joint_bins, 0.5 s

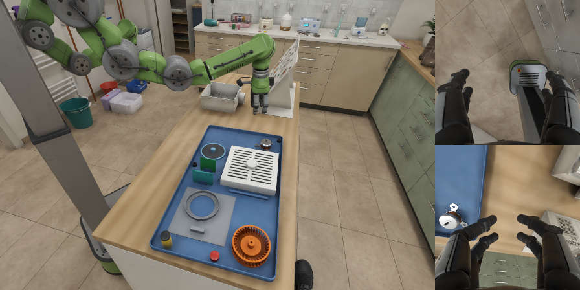R joints 27 24 34 51 136 130 56, 585 -436 100, 11 1 -99, 62 78 8, 34, tips 18 -25 146, 18 25 147, -18 25 147, -18 -25 147. L joints 14 -37 63 87 60 -147 136, 373 267 56, 0 0 -100, 0 -100 0, 126, tips 18 74 147, 18 -74 147, -18 -74 147, -18 74 147. Torso joints 790. Base. Camera -90 -942 581, 51 58 -64, 76 -65 1

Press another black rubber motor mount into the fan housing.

165 183 70 93 170 62 168 69 128 128 128 128 128 128 128 128 128 128 128 128 128 128 128 128 128 128 128 255 128 128 128 128 128 128 128 128 128 128 128 128 128 128 128 128
